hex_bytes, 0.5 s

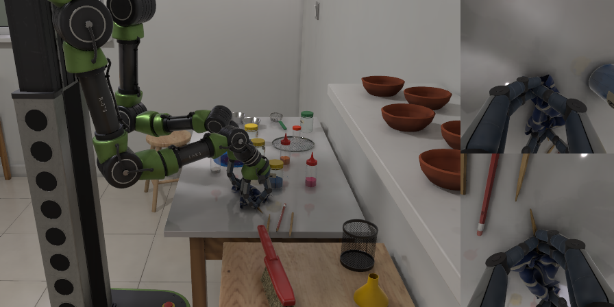R 74 712 1360, 1 100 0, -96 1 -28, 0, tips 0 -7 143, 12 6 146, -12 8 146. L 28 699 1484, 0 100 0, 100 0 10, 0, tips 0 2 141, 12 -3 143, -12 -7 145. Base. Camera 728, 0 37 93, 100 1 0

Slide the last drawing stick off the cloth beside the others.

800800800800800800FFF8008008008008008008008008008A17E78027FC8057D3FFF800800800800800800800800800800800800
